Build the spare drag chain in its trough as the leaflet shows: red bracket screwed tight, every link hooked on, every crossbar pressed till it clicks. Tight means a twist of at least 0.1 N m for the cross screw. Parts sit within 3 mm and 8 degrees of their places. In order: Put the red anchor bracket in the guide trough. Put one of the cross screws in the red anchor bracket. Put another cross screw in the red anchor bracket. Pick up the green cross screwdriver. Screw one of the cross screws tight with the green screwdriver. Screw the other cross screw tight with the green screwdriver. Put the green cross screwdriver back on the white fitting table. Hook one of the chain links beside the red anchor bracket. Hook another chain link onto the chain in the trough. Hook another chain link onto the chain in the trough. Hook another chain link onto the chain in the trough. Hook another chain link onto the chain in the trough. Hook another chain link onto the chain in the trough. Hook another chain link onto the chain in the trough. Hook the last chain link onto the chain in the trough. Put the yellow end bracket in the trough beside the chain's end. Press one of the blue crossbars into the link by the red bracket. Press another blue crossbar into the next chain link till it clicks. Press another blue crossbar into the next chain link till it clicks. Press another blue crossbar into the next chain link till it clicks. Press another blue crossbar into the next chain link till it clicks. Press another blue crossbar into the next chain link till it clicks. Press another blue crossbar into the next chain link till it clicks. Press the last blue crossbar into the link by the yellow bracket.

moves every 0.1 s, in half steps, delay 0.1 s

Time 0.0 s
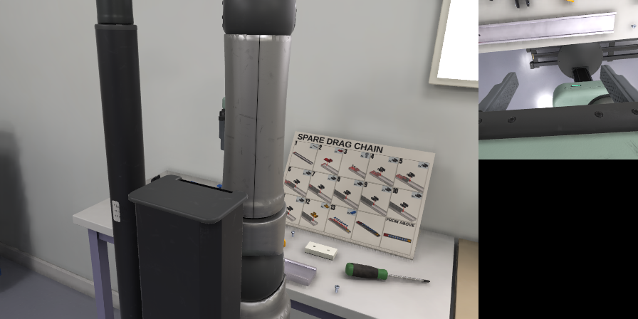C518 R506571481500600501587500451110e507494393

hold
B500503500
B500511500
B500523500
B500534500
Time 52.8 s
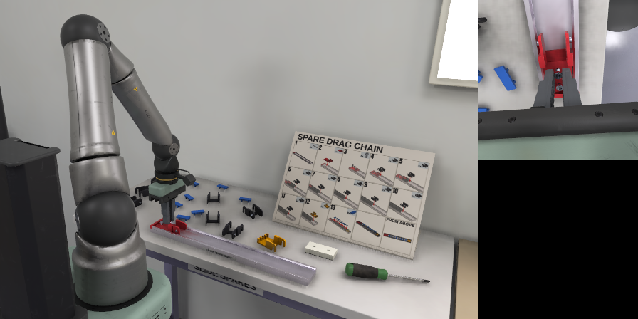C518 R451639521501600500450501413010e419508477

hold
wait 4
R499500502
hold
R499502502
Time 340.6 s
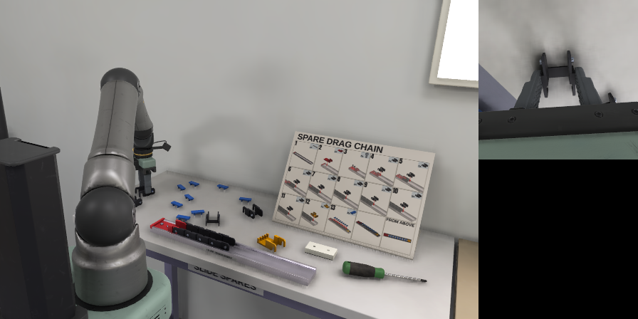C518 R418644589500600500555500417042e426539512

R505478496
R516466484
R529458468
R544458451500504500500
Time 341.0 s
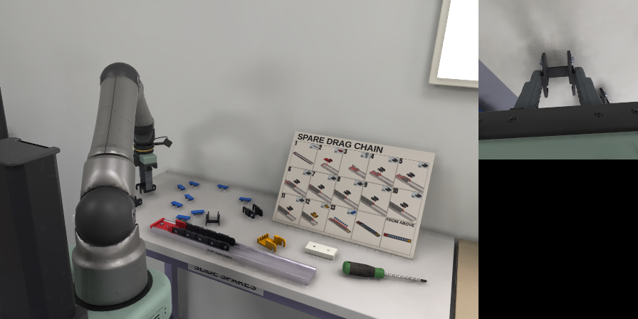C518 R423635584500600501555501417042e427532508

R552466440500510500500
R556474433500516500500
R561478429498520499500
R562482427498524499500
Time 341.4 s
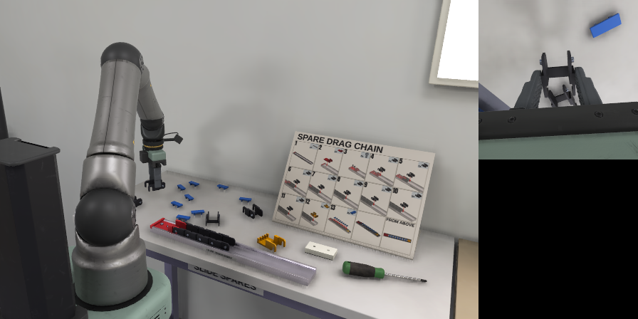C518 R434630571500600501546501411042e432520497

R560484426500526500500
R561486429500528500500
R562490431498530499500
R561496433498532499500
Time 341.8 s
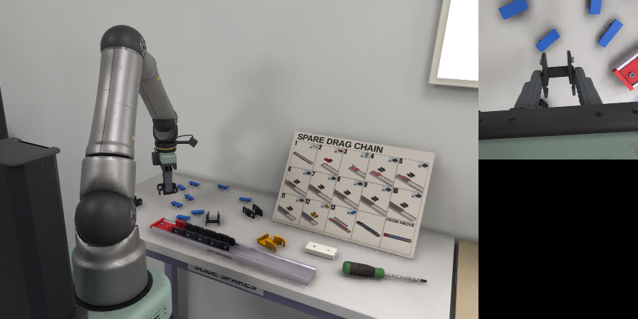C518 R449627553501600501522501403042e437511486

R559498432500532500500
R559496432499532502500
R563494432497534501500
R563496432498534499500
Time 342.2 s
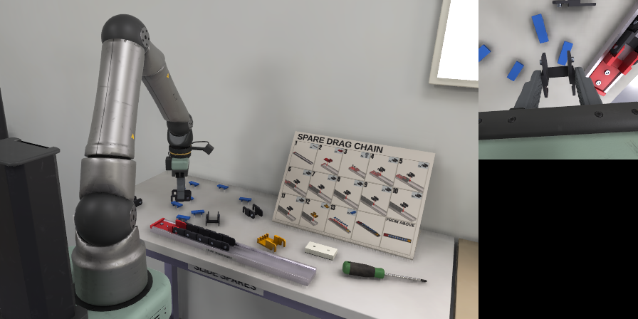C518 R461627540500600500500500400042e440506478

R561498429500534500500
R560500426500532500500
R560500426500530500500
R561502429498530499500
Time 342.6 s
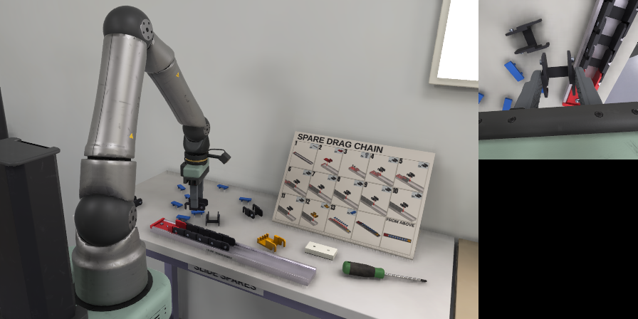C518 R476627522500600501473501404042e444502470

R561506429498530499500
R560508430500526500500
R558508429500522500500
R557510431498520499500
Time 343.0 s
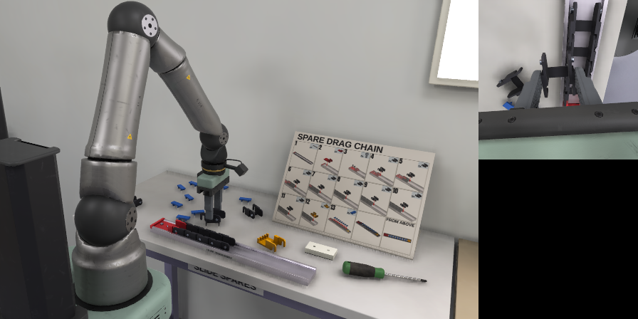C518 R490628506500600500455500411042e449501465

R555512435498516499500
R550514439500510500500
R546516448
R529514466
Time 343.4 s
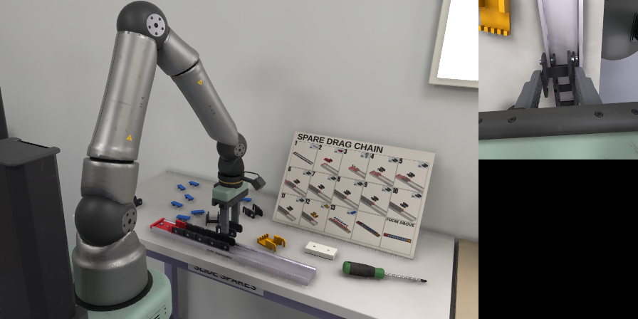C518 R499631495500600500449500414042e454501463

R513512485
R506508494
R504506497
R501504498
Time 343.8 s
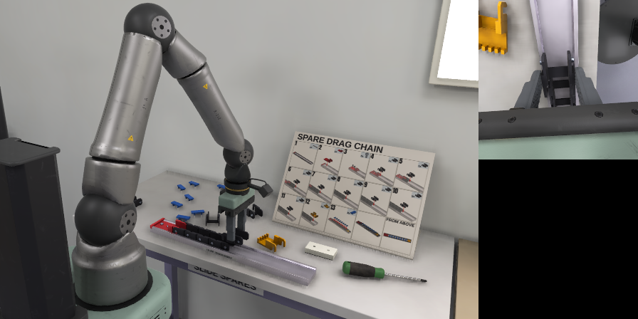C518 R501633492500600500449500414042e456502464

hold
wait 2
R498502499
hold
hold
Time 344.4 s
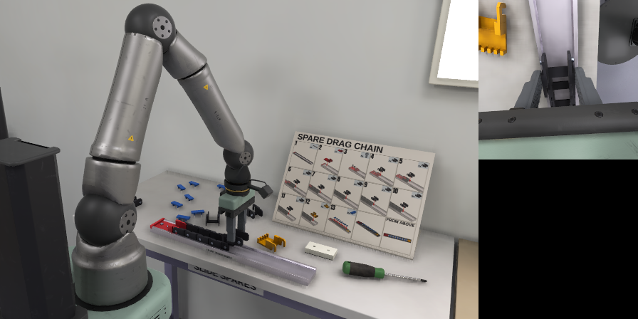C518 R501634492500600500449500414042e456502465

hold
R503500499
hold
hold
hold
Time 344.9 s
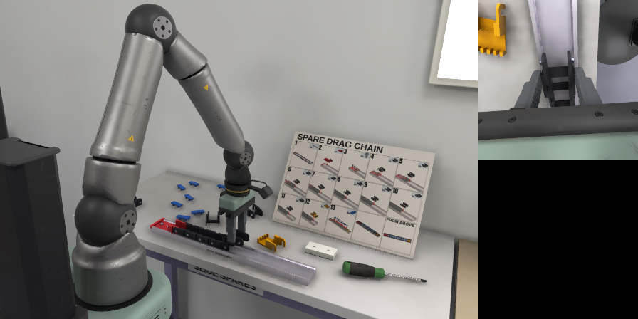C518 R501634492500600500449500414042e457502465

hold
R499502502
hold
R498502499
hold
R500502500
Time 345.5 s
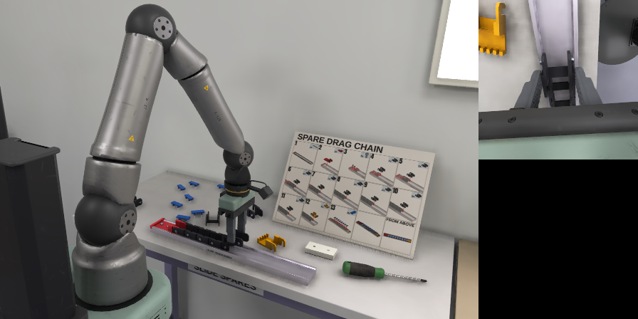C518 R501634492500600500449500414042e457502465

R500504500
R501508498
R501510498
R499512502
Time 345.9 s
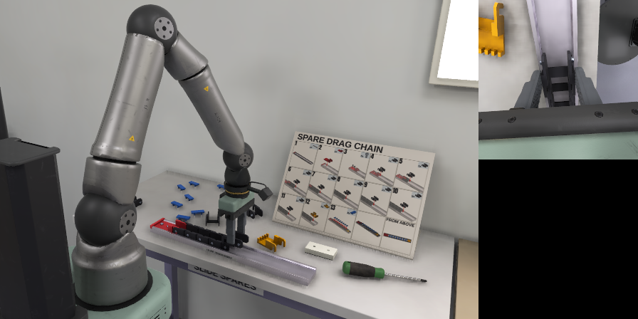C518 R501635492500600500449500414042e458503466

R499510502
R500510500
R500510500
R500510500
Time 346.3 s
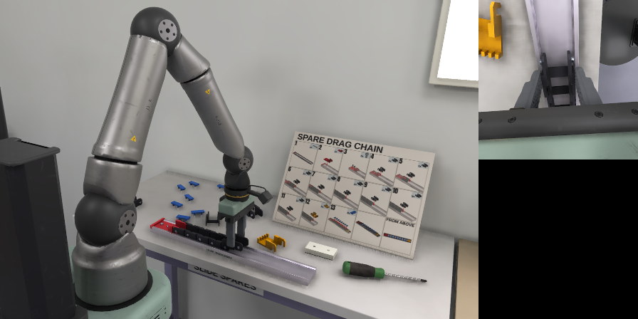C518 R501638492500600500449500414042e459504468

R498508499
R498506499
R498506499
R500506500
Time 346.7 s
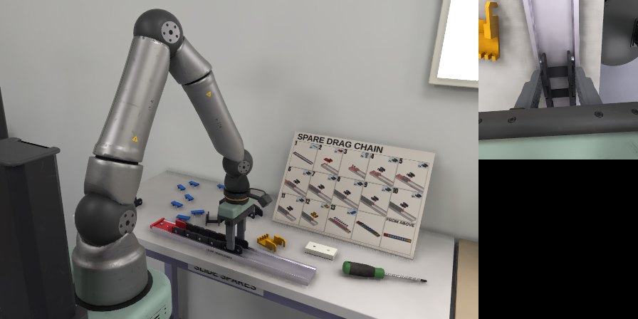C518 R501640492500600500449500414042e460504469

R500504500
R500504500
R500506500
R500506500
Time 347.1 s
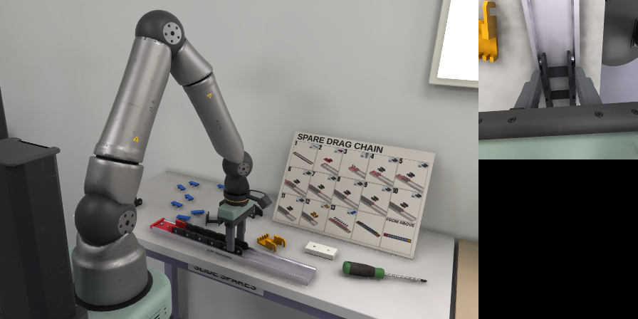C518 R501641492500600500449500414042e460505469

R500500500
hold
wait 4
R500500500500500500515
R500500500500500500512
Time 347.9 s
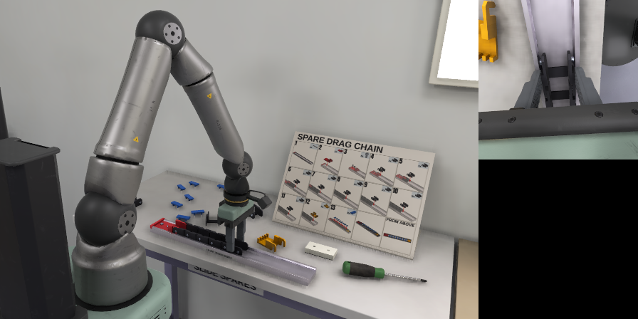C518 R501641492500600500449500414047e460505469

hold
hold
hold
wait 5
R499490502
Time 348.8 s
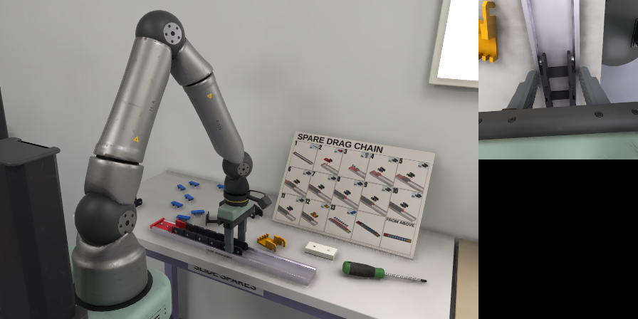C518 R501641492500600500449500414054e460505469

R495476504
R481460517
R464452530500498500500
R446458543500492500500
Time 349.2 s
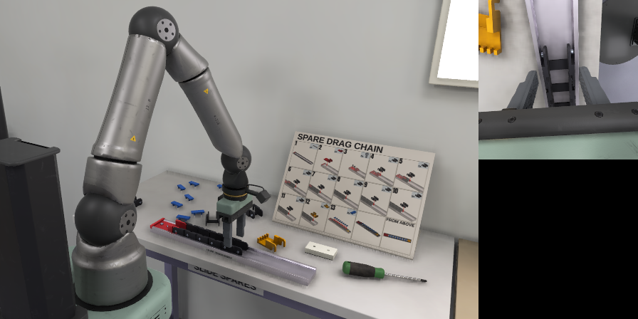C518 R498634494500600500449500414054e454501464

R432468551500486500500
R426476557500478500500
R426482557500470500500
R431486557500466500500
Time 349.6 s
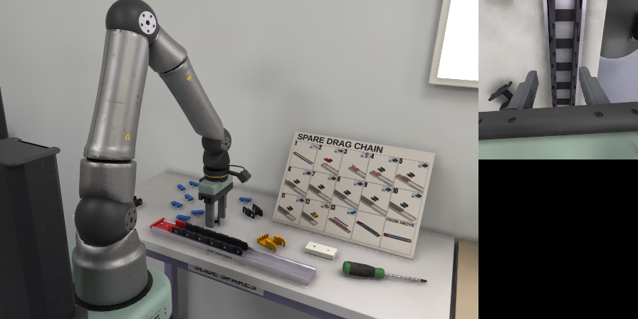C518 R483627506501600500461501408054e446499462

R436488553500466500500
R439492548500466500500
R442494545499464502505
R445498545499464502500
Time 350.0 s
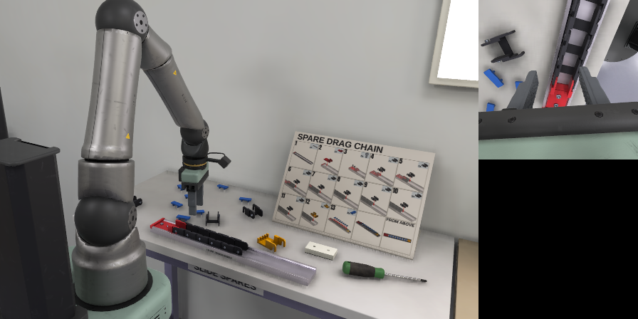C518 R469625517501600500487500401054e442500464

R448498544502464501500
R449498542502464501497
R448498544500464500500
R445500545500466500500
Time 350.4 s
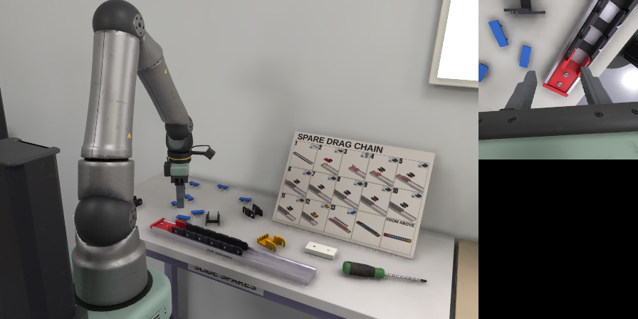C518 R456624528501600500519500402056e439501468

R443500544500466500500
R445500545500464500500
R447498546500464500500
R444500546502466501505
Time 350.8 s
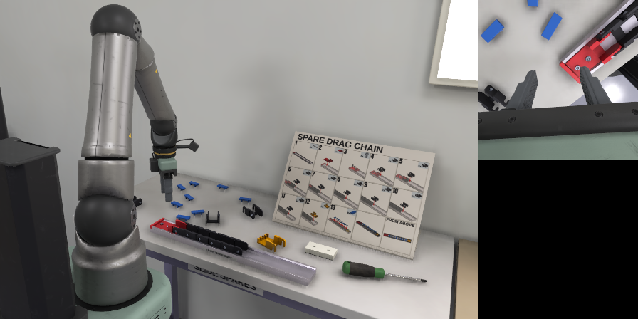C518 R444624538501600500545500410056e436503473

R440504549502466501500
R435506555500464500497
R431506562500464500500
R427508560500468500500
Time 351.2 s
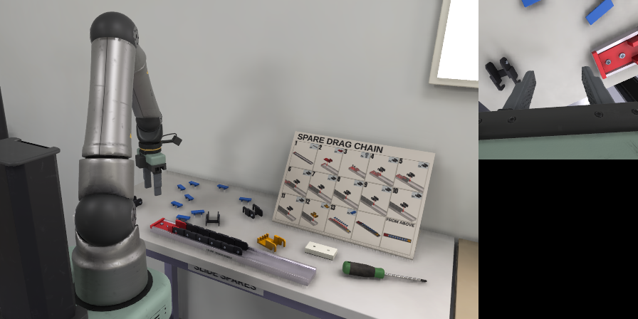C518 R431625548501600501564500424058e432508482

R424508558500474500500
R432510551502484501500
R445514545
R468512528
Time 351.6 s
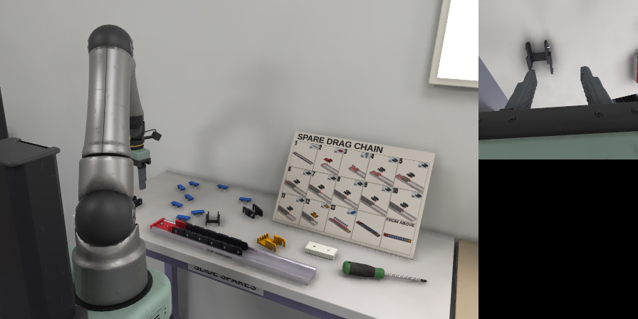C518 R415628562500600501576500435058e427515491

R486510513500500500500
R495506504
R498504503
R499502502
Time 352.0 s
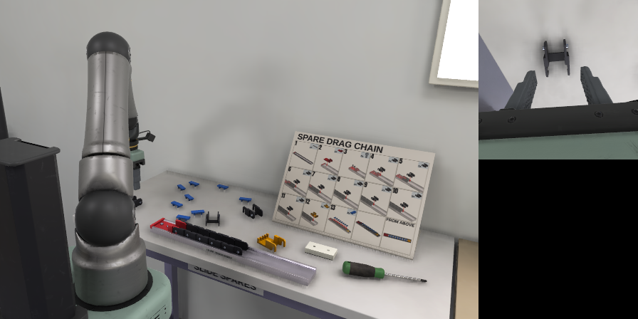C518 R413629563500600501576500435058e426517493

R499502502
hold
hold
hold
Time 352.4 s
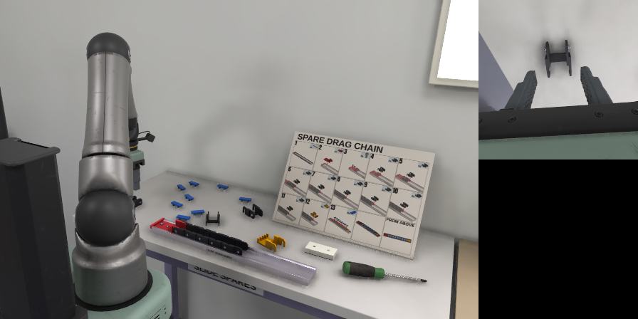C518 R412630564500600501576500435058e426517493

R501510498500500500503
R501522498500500500496
R500532500
R500538500
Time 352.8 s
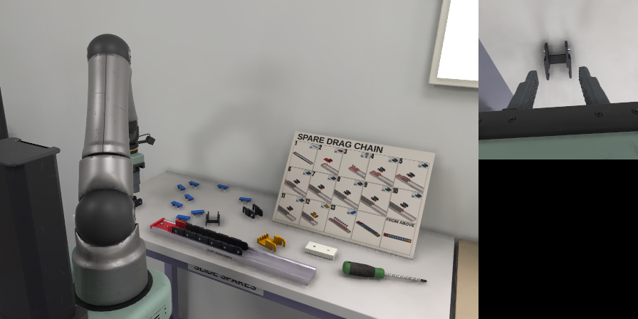C518 R412634563500600501576500435054e425519495

R498542499
R499542497
R498530499
R500518500
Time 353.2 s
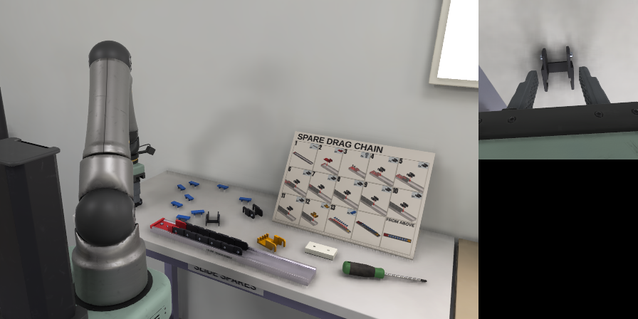C518 R412642563500600501576500435054e425522498

R500508500
R500506500
hold
R500504500
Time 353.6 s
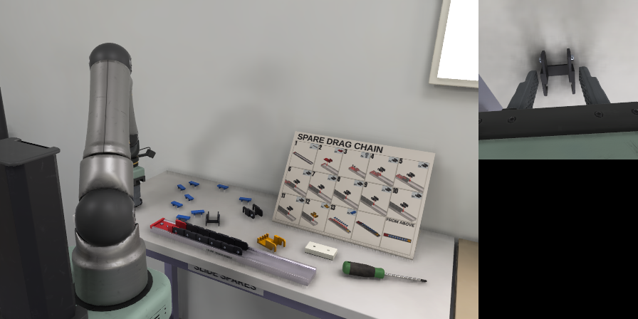C518 R412644563500600501576500435054e424523499

hold
hold
hold
R500500500500500500460
R500500500500500500460
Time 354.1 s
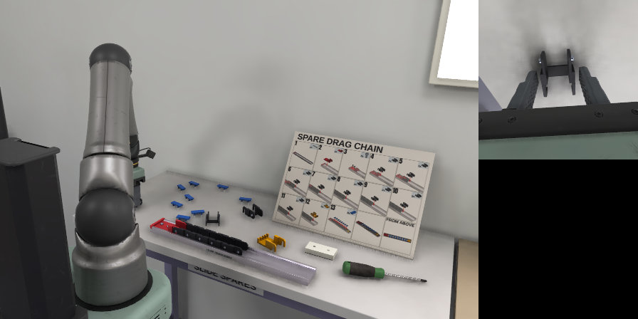C518 R412644563500600501576500435050e424523499

R500500500500500500460
R500500500500500500490
R500500500500500500490
R500500500500500500490
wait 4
R500490500
R504478497
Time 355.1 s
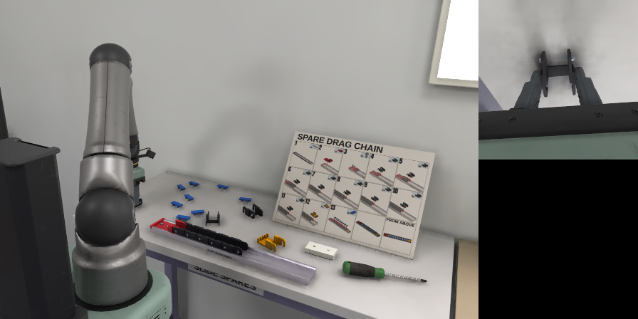C518 R412643563500600501576500435042e424523499

R515464486
R531454474500502500500
R549456461500508500500
R563466453500512500500
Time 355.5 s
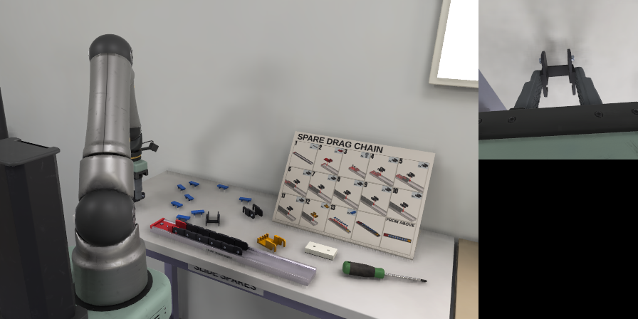C518 R419635558500600501574501433042e428515491

R570476450499518502500
R573480447497526501500
R573486447498530499500
R572488446500532500500
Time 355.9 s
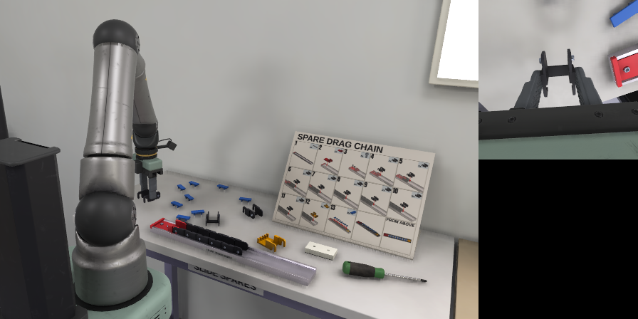C518 R435630546500600501561501421042e434508482

R569490447500534500500
R566488448498534499500
R561490452498532499500
R561494454500534500500
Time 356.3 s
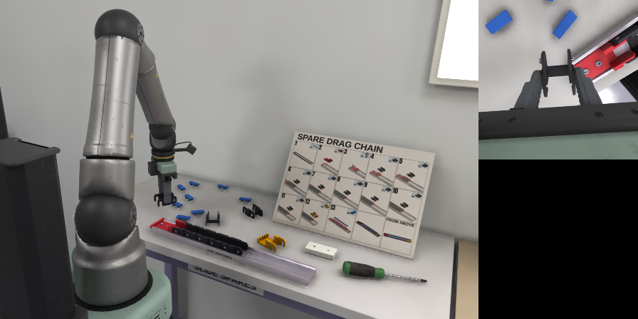C518 R451628534500600501536501407042e438504474

R558496455500534500500
R556496454498534499500
R557496452498532499500
R560496451500532500500
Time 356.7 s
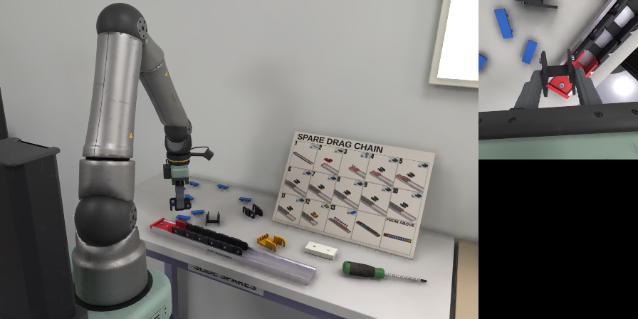C518 R462627525500600500514500401042e442501468

R559498453500534500500
R558498455500534500500
R561500454498534499500
R563500453498534499500
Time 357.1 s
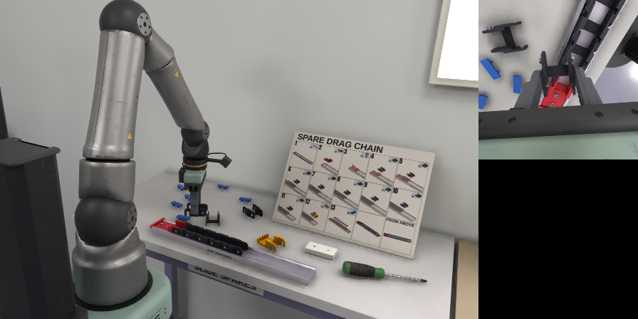C518 R477627513500600500484500401042e445500464

R566500452500532500500
R568502449501532498500
R571504448501532498500
R572504446498530499500
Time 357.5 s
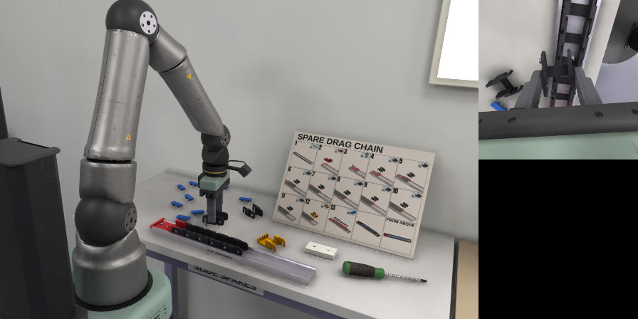C518 R490627503501600501463501407042e449500461

R571508444498526499500
R567512446500520500500
R561518449500512500500
R552522456
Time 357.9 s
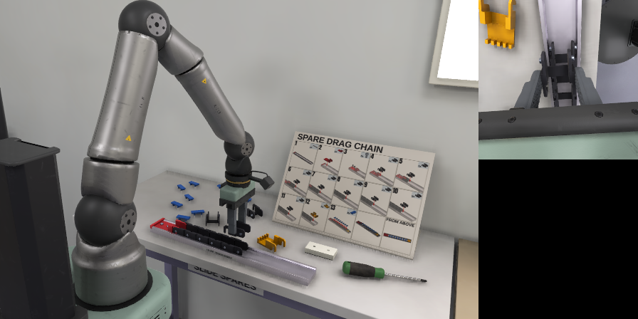C518 R505630491500600500449500414042e456501462

R532520472
R513514489
R504508497
R503506499
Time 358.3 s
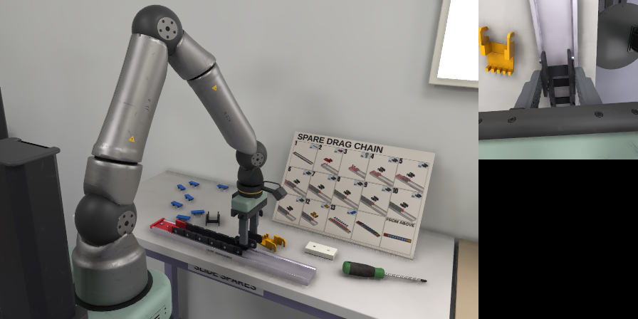C518 R510633487501600500449500414042e460503464

R501504498
R501502498
hold
hold
hold
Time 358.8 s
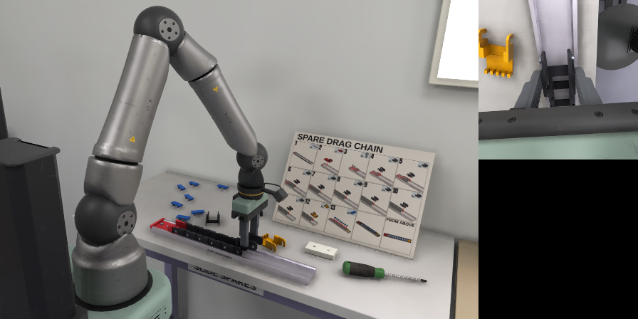C518 R510634487501600500449500414042e461503465

R498502499
R498504499
R498504499
R498504499
hold
